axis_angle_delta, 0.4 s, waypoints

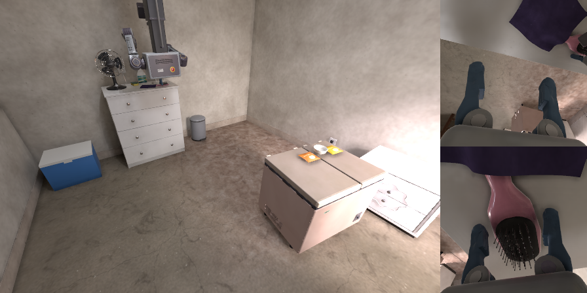R 442 -83 975, 0 0 -100, 100 -4 0, 72. L 411 148 1202, 0 0 -100, 0 -100 0, 72. Base. Camera -1865 546 1457, 72 -46 -51, -54 -84 0

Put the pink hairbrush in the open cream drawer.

right position: 0.0 0.0 -1.0; rotation: 0.19 -0.97 0.17 0.1
base: 0.0 0.0 0.0
